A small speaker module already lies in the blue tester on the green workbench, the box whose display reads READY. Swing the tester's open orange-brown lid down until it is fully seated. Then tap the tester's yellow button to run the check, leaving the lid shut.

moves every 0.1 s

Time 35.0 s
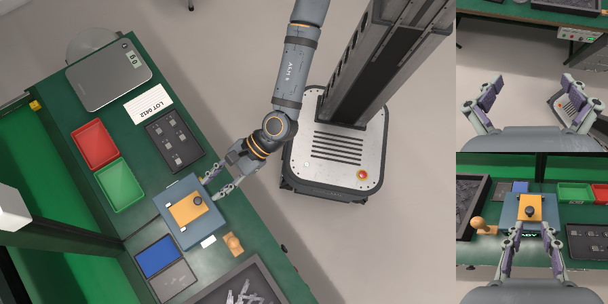C573 R487732302433558453443500582035e543656395 L654699263450573454430498572106e707642365

R504511517500501500464
R506523531
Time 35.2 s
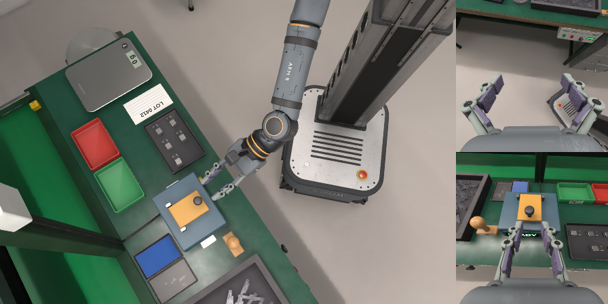C573 R487733303433558453443500582035e543656396 L654699263450573454430498572106e707642365

R503535539500502501500
R498539536
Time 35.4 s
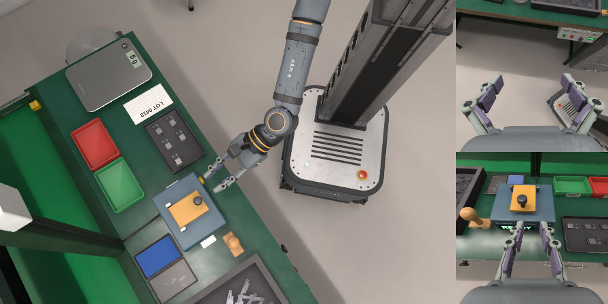C573 R488738309432558454444500583026e544656397 L654699263450573454430498572106e707642365

R492537526
R489531514
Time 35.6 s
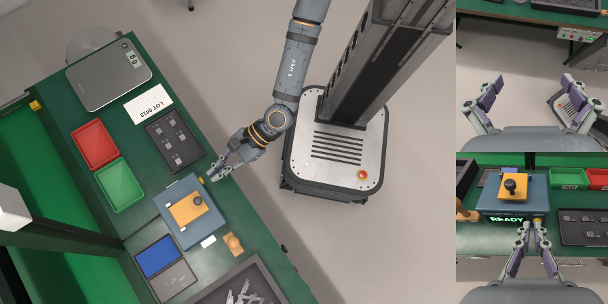C573 R487744314432557454444500583000e544656396 L654699263450573454430498572106e707642365

R485520502
R485512496
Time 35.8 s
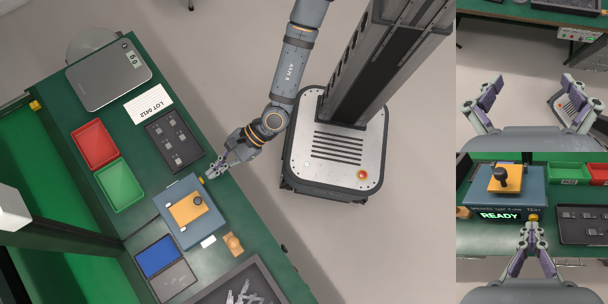C573 R485749315432557454444500583000e543657393 L654699263450573454430498572106e707642365

R486505494
R490502495
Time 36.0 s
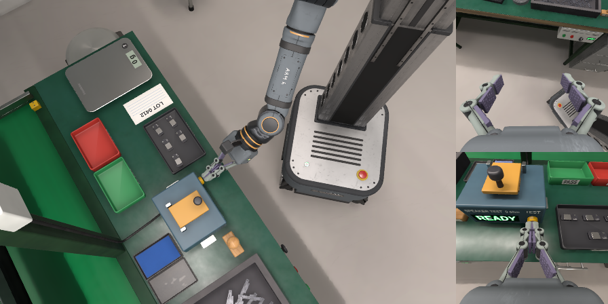C573 R482750314432557454444500583000e542657390 L654699262450573454430498572106e707642365

hold
R499500500
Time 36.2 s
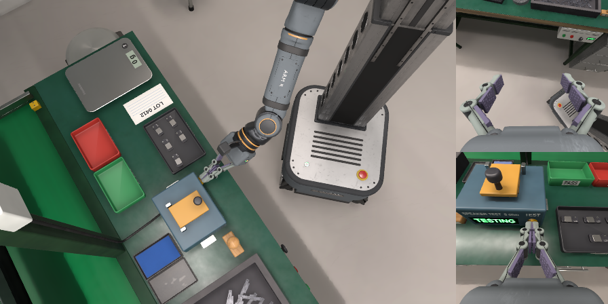C573 R482750313432557454444500583000e541657389 L654699263450573454430498572106e707642365

R508499506
R515498511
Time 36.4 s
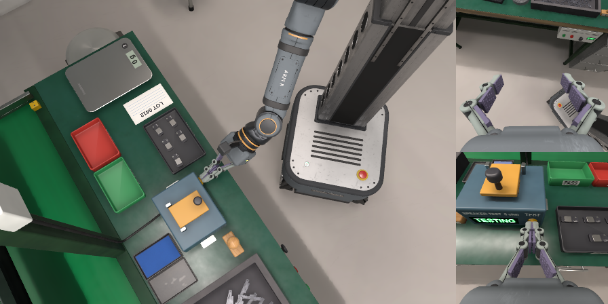C573 R482750313432557454444500583000e541657389 L654699263450573454430498572106e707642365

R514498511
R509498508
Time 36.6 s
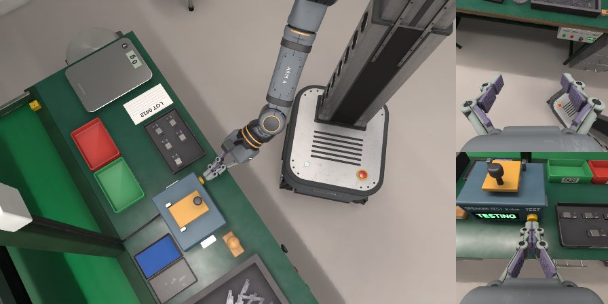C573 R485750315432557455444500583000e543657392 L654699262450573454430498572106e707642365

hold
hold
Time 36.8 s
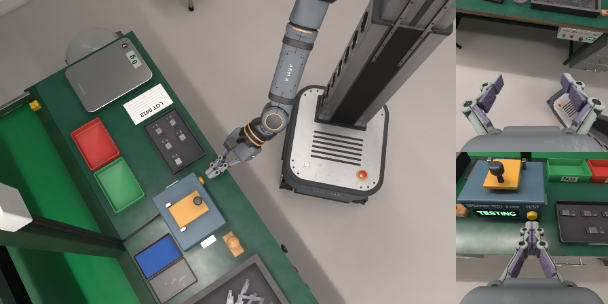C573 R485750316432557454444500583000e543657393 L654699263450573454430498572106e707642365

hold
hold
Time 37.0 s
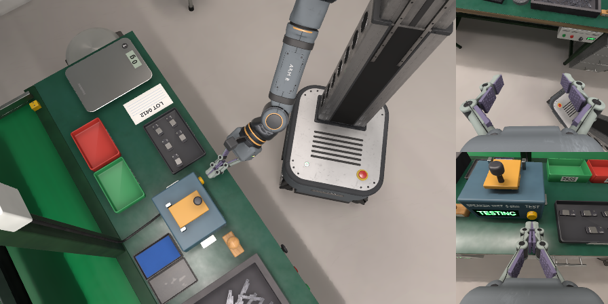C573 R486750316432557454444500583000e543657393 L654699263450573454430498572106e707642365

hold
R504485502500500500540
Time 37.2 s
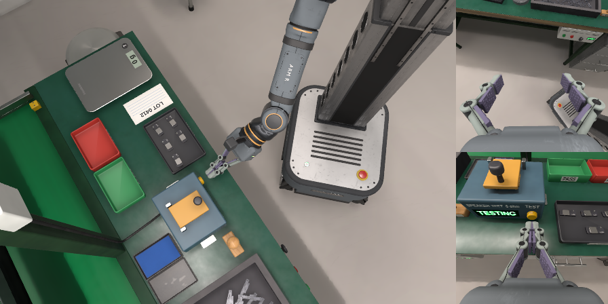C573 R485750316432557454444500583000e543657393 L654699263450573454430498572106e707642365

R508469503500500500540
R511452503500500500540
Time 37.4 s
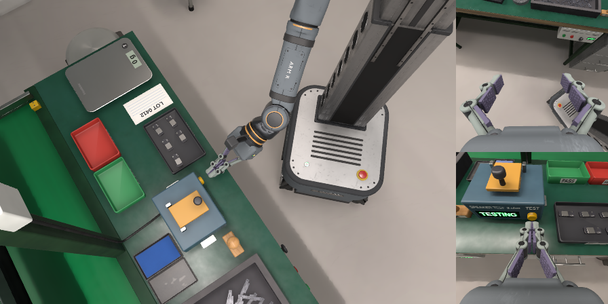C573 R486746316432557455445500583002e544656396 L654699262450573454430498572106e707642365

R512444502499500500540
R510444500499500500540
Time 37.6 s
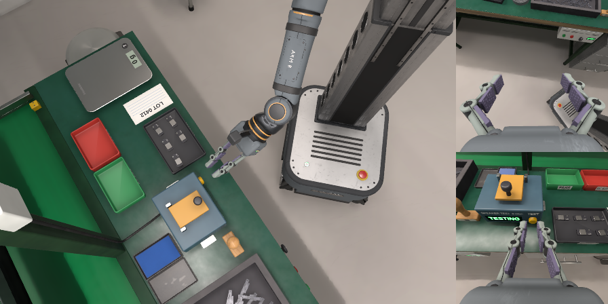C573 R488738317432557455445500583026e544654404 L654699263450573454430498572106e707642365

R506452499499500500540
R502467498500500500540
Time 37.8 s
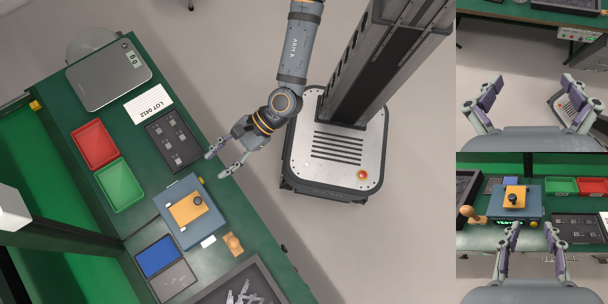C573 R490729317432558455445500583054e544652409 L654699263450573454430498572106e707642365

R500482499500500500540
R499493500500500501537
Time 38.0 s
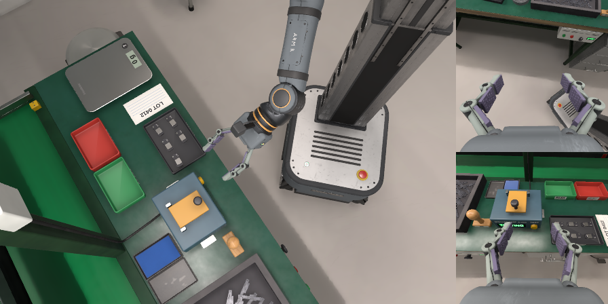C573 R490726316432558455445500583076e543652410 L654699263450573454430498572106e707642365

R500497500
hold
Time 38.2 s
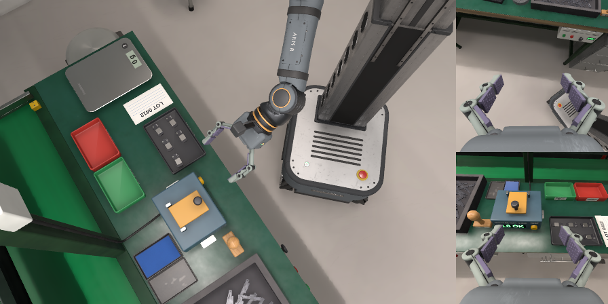C573 R490725316432558455445500583106e543652411 L654699263450573454430498572106e707642365

hold
hold
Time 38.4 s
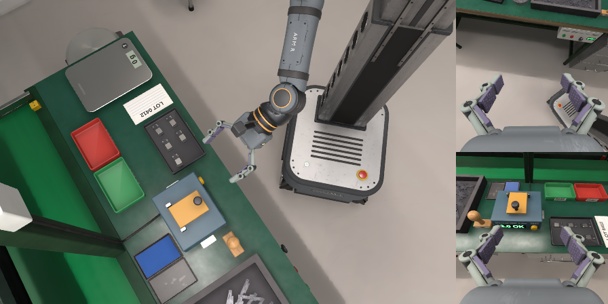C573 R490725316432557455445500583105e544652411 L654699263450573454430498572106e707642365

hold
hold
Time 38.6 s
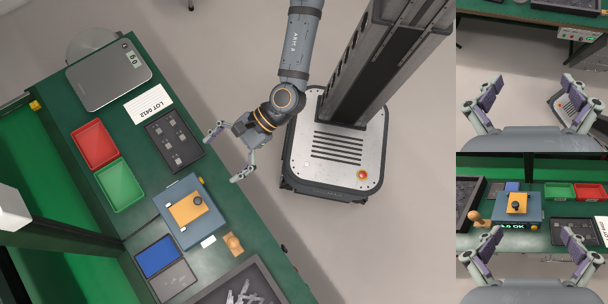C573 R490725316432557455445500583105e544652410 L654699263450573454430498572106e707642365

hold
hold
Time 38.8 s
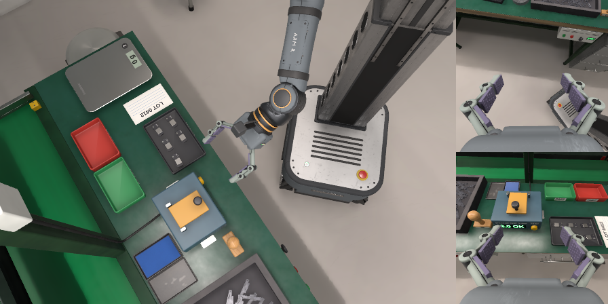C573 R490725316432557455445500583105e544652410 L654699263450573454430498572106e707642365

hold
hold
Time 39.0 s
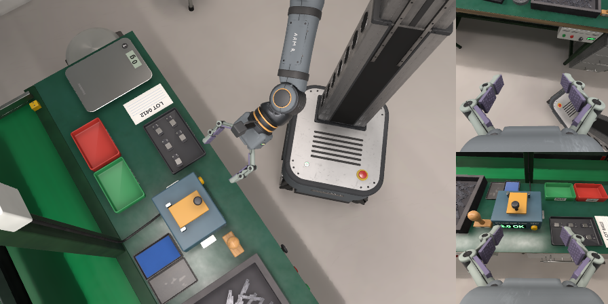C573 R490725316432557455445500583106e544652410 L654699263450573454430498572106e707642365

done
